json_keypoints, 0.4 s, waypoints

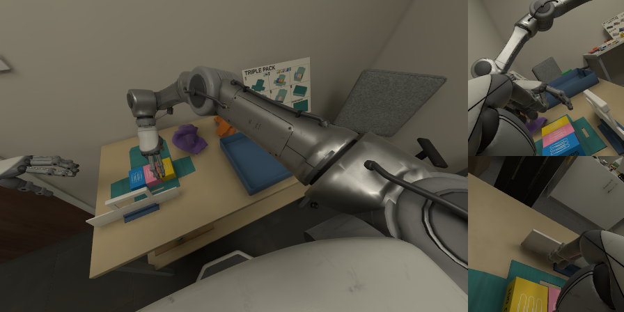R 593 108 79, 0 1 -100, -98 20 0, 104, tips 8 -16 131, 26 122 131, 6 126 133, -11 47 60. L 547 401 152, -12 -50 -86, -10 86 -49, 104, tips 9 10 133, 25 -112 135, 6 -112 136, -11 -113 131. Base. Camera 127 -24 587, 59 -23 -78, -36 -93 0
{"right": {"points": [593.1, 107.2, 199.0, 653.8, 96.2, 78.9, 532.5, 120.5, 79.1], "thumb": [8.0, -16.0, 130.5], "index": [25.9, 121.7, 131.1], "middle": [6.2, 126.2, 133.2], "ring": [-11.2, 46.5, 59.9]}, "left": {"points": [561.4, 461.1, 254.3, 540.6, 454.1, 121.1, 552.8, 347.3, 182.2], "thumb": [8.7, 10.2, 132.9], "index": [24.9, -112.4, 134.9], "middle": [6.4, -112.3, 135.8], "ring": [-11.3, -113.2, 131.3]}, "base": [0.0, 0.0, 0.000]}

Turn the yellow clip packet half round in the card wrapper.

{"right": {"points": [595.1, 110.6, 195.4, 656.3, 117.7, 75.2, 533.3, 104.3, 75.6], "thumb": [7.9, -16.0, 130.5], "index": [26.1, 122.8, 130.5], "middle": [6.3, 125.9, 133.5], "ring": [-11.2, 46.4, 60.2]}, "left": {"points": [561.5, 461.3, 254.1, 540.7, 454.2, 120.9, 552.9, 347.4, 182.1], "thumb": [9.3, 9.7, 133.5], "index": [24.9, -112.5, 134.8], "middle": [6.4, -112.0, 135.1], "ring": [-11.4, -113.2, 131.3]}, "base": [0.1, -0.2, 0.000]}
